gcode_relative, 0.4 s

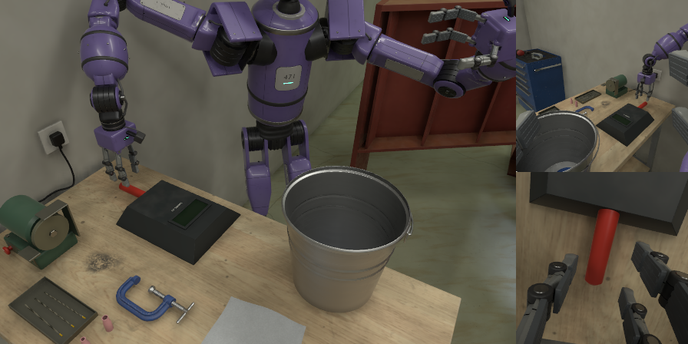R 221 -561 111, 0 0 -100, 71 -71 0, 53. L 523 199 535, -3 -100 -8, -97 1 23, 128. Camera 1252 -380 833, -78 18 -60, 23 97 -1

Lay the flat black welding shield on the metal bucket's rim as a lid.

T1 G91 G1 X-1.9 Y0.2 Z-11.0
